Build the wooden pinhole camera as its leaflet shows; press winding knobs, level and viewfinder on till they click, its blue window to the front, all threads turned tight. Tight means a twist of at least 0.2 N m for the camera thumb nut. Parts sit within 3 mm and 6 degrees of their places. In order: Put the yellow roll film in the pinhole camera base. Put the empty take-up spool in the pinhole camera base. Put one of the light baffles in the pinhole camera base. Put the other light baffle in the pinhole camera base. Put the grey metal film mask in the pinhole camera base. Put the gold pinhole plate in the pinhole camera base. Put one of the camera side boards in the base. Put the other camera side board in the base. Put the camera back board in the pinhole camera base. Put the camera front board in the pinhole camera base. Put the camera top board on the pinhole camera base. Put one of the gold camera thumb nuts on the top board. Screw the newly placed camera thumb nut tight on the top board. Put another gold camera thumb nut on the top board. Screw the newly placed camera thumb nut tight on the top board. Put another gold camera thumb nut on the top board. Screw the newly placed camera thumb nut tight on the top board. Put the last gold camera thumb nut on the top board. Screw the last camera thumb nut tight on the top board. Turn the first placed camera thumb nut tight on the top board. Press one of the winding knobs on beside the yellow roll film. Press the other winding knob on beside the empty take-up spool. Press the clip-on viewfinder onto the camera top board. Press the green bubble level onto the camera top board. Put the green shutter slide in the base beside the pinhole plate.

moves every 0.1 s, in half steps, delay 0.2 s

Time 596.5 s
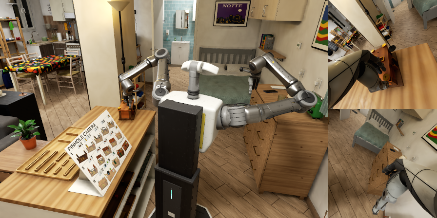C524 R651617587500600500549500587104t509490633i525612635m507613635r489613631e688604505 L429665626500600500533500405031t515473634i526426636m507426635r489457571e496568629

L499514498t500495499i500503499m500502499r500500499
L499520498t500499500i500502500m500501500r499500500
L499518498r500500501
L499510498r500500501
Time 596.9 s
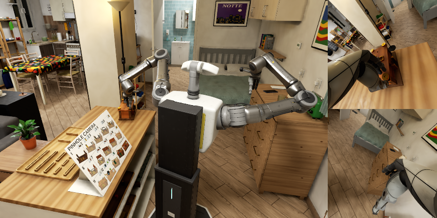C524 R651617587500600500549500587104t509490633i525612635m507613635r489613631e688604504 L429667626500600500532500405026t515470634i526428635m507427635r489457571e496569630

hold
Lm500501500
hold
Lt500498500i500502500m500502500
Lt501495500i500505500m500505500
Lt501495500i500506500m500505500
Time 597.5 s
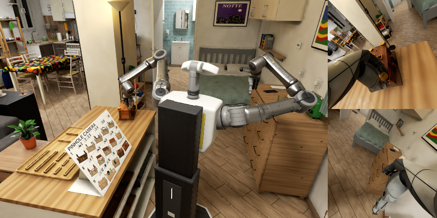C524 R651617587500600500549500587104t509490633i525612635m507613635r489613631e688604504 L429669626500600500532500405027t515471634i526428636m507428635r489457572e495571630

Lt501495500i500501500m500501500
L500498497t501496500
Lt500499499i499503499m500502499
Lt501488496i499510497m500509497r500500498
Lt502476491i498516495m499515494r500500497
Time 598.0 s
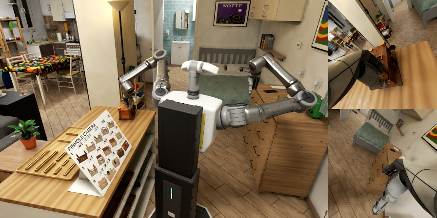C524 R651617587500600500549500587104t509490633i525612635m507613635r489613631e688604504 L429669626500600500532500405019t516465635i526430636m507430636r489457572e495571630

Lt503469486i497519493m499518492r500500497
Lt503469487i497517494m499516493r500500497
Lt503469487r500500497
Lt503470487r500500497
Lt503470487r500500497
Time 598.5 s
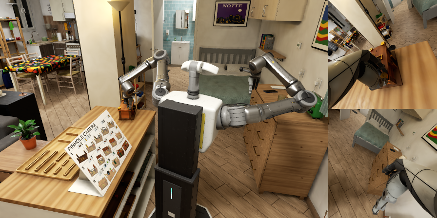C524 R651617587500600500549500587104t509490633i525612635m507613635r489613631e688604504 L429669626500600500532500405014t516464634i527434635m506433635r489457568e495571630

Lt503470487r500499497
L500502497t503470487r500499497
L502504499502502499500t503470487r500499497
L500504497502516499500t503470487r500499498
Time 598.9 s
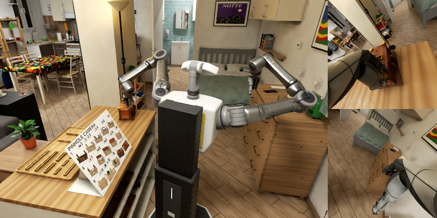C524 R651617587500600500549500587104t509490633i525612635m507613635r489613631e688604504 L429669626500600500532500405014t516463634i527434635m506433635r489456564e495571630

L500504497500530500500t503470487
L499504498499538498500t503470487r500498499
L499504498499538498500t502471487i496517494
L499504498500526500500t502470487
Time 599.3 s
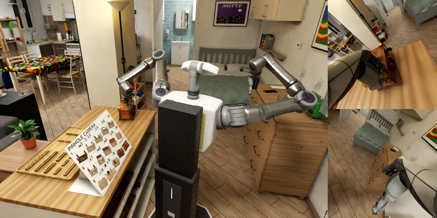C524 R651617587500600500549500587104t509490633i525612635m507613635r489613631e688604504 L429669626499600500520501402013t516463633i527434635m506433635r489455561e492572631

Lt502471487
Lt502471487
Lt502471487
L500502500499506498500t502471487
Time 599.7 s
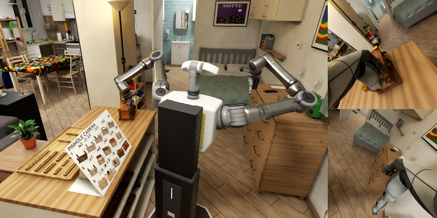C524 R651617587500600500549500587104t509490633i525612635m507613635r489613631e688604504 L429669626499600500506500400013t516463633i526433636m505433635r489453560e488573631

L500502500499518498500t502471487
L500504500500530500500t502471487i497518493e477500499
L500504500500524500500t501471487
Lt501471487
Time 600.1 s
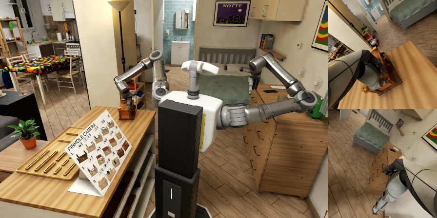C524 R651617587500600500549500587104t509490633i525612635m507613635r489613631e688604505 L429669626500600500499500400013t516463633i526433636m505433635r489453560e487573631

Lt501471487i496518493
L502502499t501471487
L502502499502506499500t501470487
L500502497502520499500t501470487
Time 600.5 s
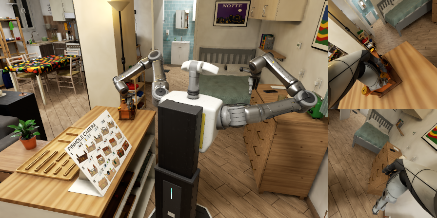C524 R651617587500600500549500587104t509490633i525612635m507613635r489613631e688604504 L429669626500600500493500400013t516463633i527434635m505434635r489453560e484572631

L499502498500530500500t501470487
L499502498499526498500t501470487
Lt501470487
Lt501470487
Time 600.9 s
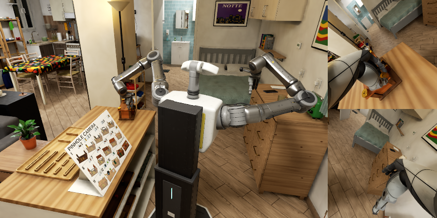C524 R651617587500600500549500587104t509490633i525612635m507613635r489613631e688604504 L429669626500600500481500402014t516463633i526434635m505433635r489453560e482573631

Lt500470487
L500502500500506500500t500470487
L500502500500518500500t500470487
L499502498500530500500t500470487
L497502500500524500500t500470487
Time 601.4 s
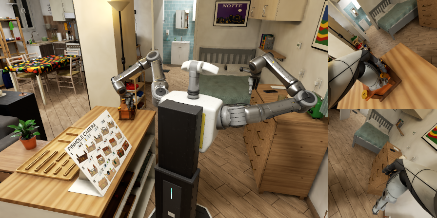C524 R651617587500600500549500587104t509490633i525612635m507613635r489613631e688604504 L429669626500600500478500403014t516463633i526434635m505433635r489453560e481573631

L496502501500512500500t500471487i497516494
Lt500470487i497514495m501517492
Lt499470487i497513495
L499500498500500500500t499471487
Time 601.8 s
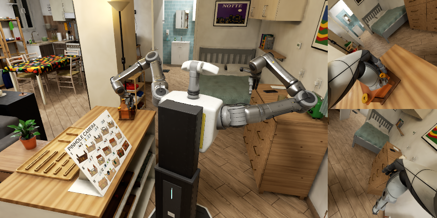C524 R651617587500600500549500587104t509490633i525612635m507613635r489613631e688604504 L430669626500600500465500406013t516463633i526437635m505432635r489453560e479574631

Lt499471487
Lt499471487
Lt499471488
L499498498500500500500t499471488
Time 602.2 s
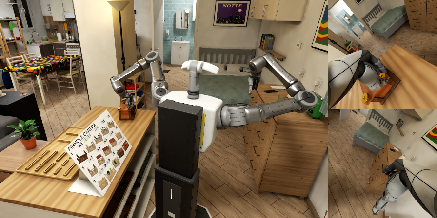C524 R651617587500600500549500587104t509490633i525612635m507613635r489613631e688604504 L430669626500600500465500406013t516463633i526437635m507431635r489453560e479574631

Lt499471488
Lt499471488
Lt499471487
L499498498500500500500t499471487
Lt499471487
Lt499471487
Lt499471488
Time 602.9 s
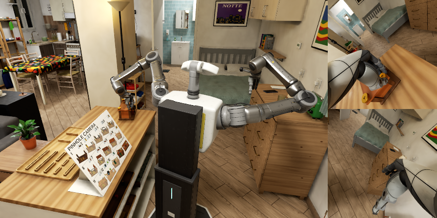C524 R651617587500600500549500587104t509490633i525612635m507613635r489613631e688604504 L430669626500600500466500406013t516463633i526437635m507431636r489453560e480574631

Lt499471487
Lt499483494i498507497m499510496
Lt500498500i500501500m500501500
Lt500501500i500499500m500499500
hold
Lt500500499i500500499m500500499
Lt500500499i500499500m500499500
Lt499503500i500496500m501496500
Lt499508500i500490500m500493499r500502505
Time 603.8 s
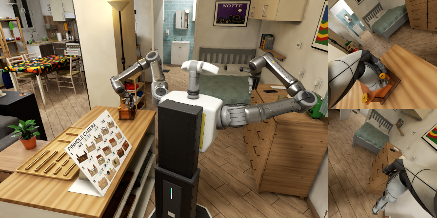C524 R651617587500600500549500587104t509490633i525612635m507613635r489613631e688604504 L430669626500600500466500406018t516466633i526435635m507429636r489453560e480574631

Lt499508500i499490500m500496499
Lt499504501i499495501m499500500r500501506
L500490497500502500500r500501506
L499470498500504500500i500501500
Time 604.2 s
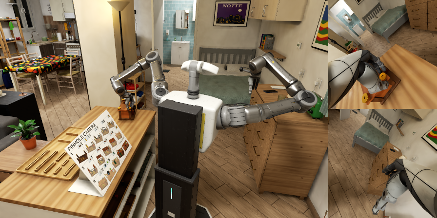C524 R651617587500600500549500587104t509490633i525612635m507613635r489613631e688604504 L430669626500600500466500406033t515473633i526425635m507423635r489455565e480574631

L497448500500504500500m500501500r500501503
L499434498
L499430498
L500436497
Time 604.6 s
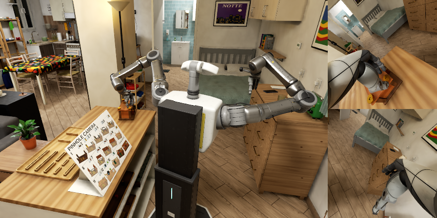C524 R651617587500600500549500587104t509490633i525612635m507613635r489613631e688604504 L429662626500600500464500407032t515473634i525425635m506425635r489456571e482572630

L500452497
L499476498
L498492497
hold
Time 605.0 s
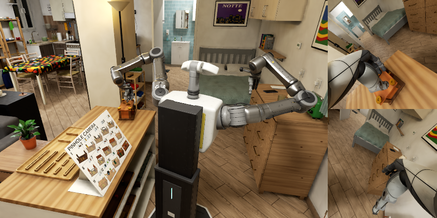C524 R651617587500600500549500587104t509490633i525612635m507613635r489613631e688604504 L429651626500600500464500407032t515473634i526425635m507426635r489456571e486566628

hold
Lt500501500i500499501
Lt499507501i499490502m500507496
Lt496520502i496477503m499520478
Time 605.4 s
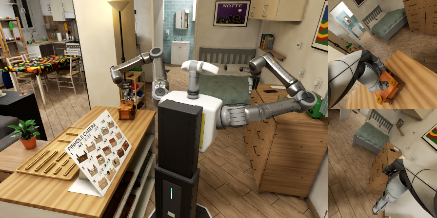C524 R651617587500600500549500587104t509490633i525612635m507613635r489613631e688604504 L429651626500600500464500407032t515473634i526425635m507426635r489456571e486566627

Lt496527501i496470500m500527457
Lt496527498i494475496m500518458
Lt497517496i494487496m501506474
Lm501501490
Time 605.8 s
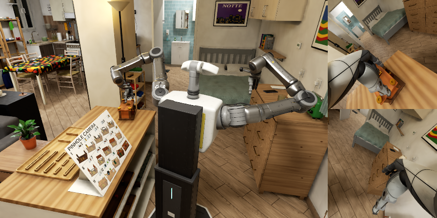C524 R651617587500600500549500587104t509490633i525612635m507613635r489613631e688604504 L429651626500600500464500407057t510498636i522397637m506452600r489456571e486566627

Lm500499495
Lm500499496
L494498492500494500500t501494501i500502500
L486498476500484500500t502490501i500506500
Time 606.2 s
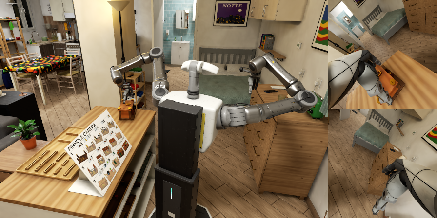C524 R651617587500600500549500587104t509490633i525612635m507613635r489613631e688604504 L429651626500600500464500407072t509510633i516390635m506454582r489456571e486566627

L474498459501472502500t502489501i500508500
L467498450501464502500t502490500i500508499
L464500445502460499500t502490500i500508499
L464500442500460500500t502489500i500509500
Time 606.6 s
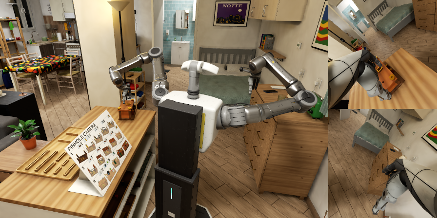C524 R651617587500600500549500587104t509490633i525612635m507613635r489613631e688604504 L426651621500600500477500403056t511499634i517399636m506453580r489456571e484566627

L464498445500460500500t502489500i500510500
L466498444500460500500t502489500i500510500
L466500444500458500500t502490500i500510500
L463500443498458501500t500501500i500503500
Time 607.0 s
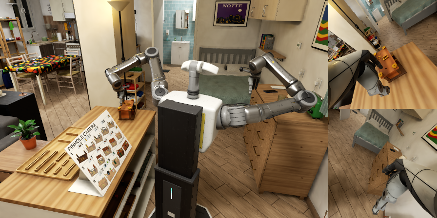C524 R651617587500600500549500587104t509490633i525612635m507613635r489613631e688604504 L418651610500600501506501400037t513485634i517411635m506453580r489456571e477566626

L463498443498460501500t500496499i501508499m500500499
L464498445500460500500t500504500i500501500m500499500
L466498444500460500500t500499500i499503500m500500501
L466500444498460501500t500497501i499502501m500500501
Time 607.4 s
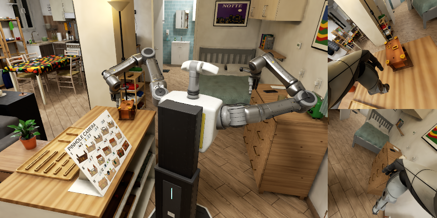C524 R651617587500600500549500587104t509490633i525612635m507613635r489613631e688604504 L411651599500600500534500406027t514479633i517420635m506453580r489456571e470567625

L466498444498460501500
L466498444498458501500t501493499i501507499m500500499
L466498444500458500500t500499500i500501500
L463500443500460500500
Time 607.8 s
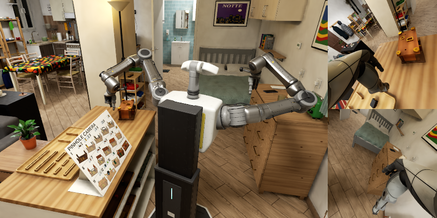C524 R651617587500600500549500587104t509490633i525612635m507613635r489613631e688604504 L404651587500600500560500420023t514477634i516422636m507453581r489456571e463569624

L463500443498460501500m500500501
L464500445498460501500
L466498444498460501500
L466498444498460501500
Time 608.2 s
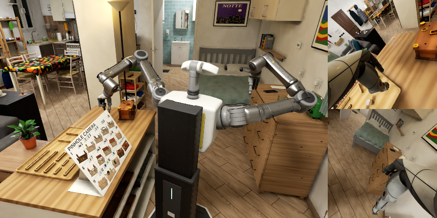C524 R651617587500600500549500587104t509490633i525612635m507613635r489613631e688604505 L396651576501600500580500440022t514477634i516423636m507453580r489456571e456571622

L466498444498458501500
L466500444501458502500
L464500445501460502500
L464498445498460501500
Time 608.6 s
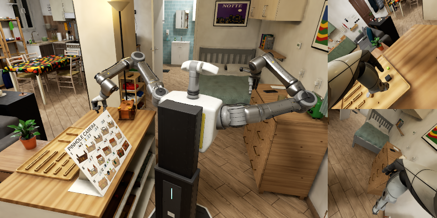C524 R651617587500600500549500587104t509490633i525612635m507613635r489613631e688604505 L389651565501600500594500466023t514477634i516422636m507453581r489456571e451573621

L464498445498460501500
L466500444498458501500
L466500444498458501500
L464498445498460501500
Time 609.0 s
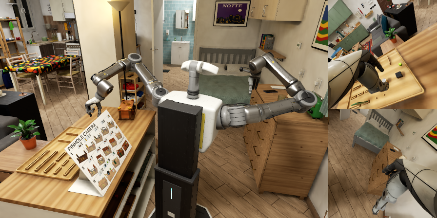C524 R651617587500600500549500587104t509490633i525612635m507613635r489613631e688604505 L381651554500600501600500494023t514477634i516422636m507453581r489456571e445575618

L464498445498460501500
L464500445500460500500
L464500445500460500500
L464502445497460500500
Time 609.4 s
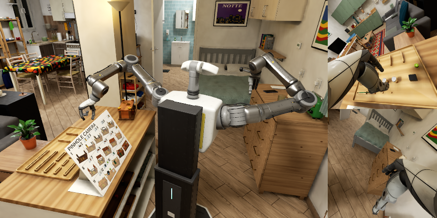C524 R651617587500600500549500587104t509490633i525612635m507613635r489613631e688604505 L374651543500600501597500523023t514477634i516422636m507453581r489456571e439578616

L464508445497460500500
L465520446498460501500
L470540453498464501500
L480562468498476501500
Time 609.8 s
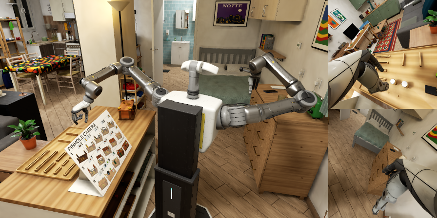C524 R651617587500600500549500587104t509490633i525612635m507613635r489613631e688604505 L367652532501600501587499550023t514477634i516422636m507453581r489456571e432581612

L490574482498488501500
L498578494
L500576497
L502572499500500500500
